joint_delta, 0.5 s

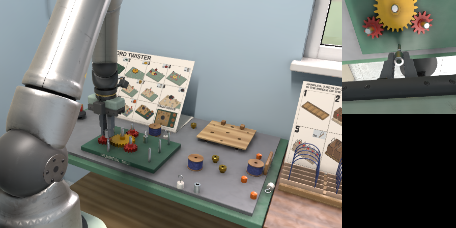R joints -2 30 25 114 -20 40 40, 468 179 104, 0 -1 -100, 0 -100 1, 16. Torso joints 481. Base. Camera -250 -387 539, 84 40 -38, 44 -89 5

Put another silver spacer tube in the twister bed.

R498506496500497493501484 B500500500
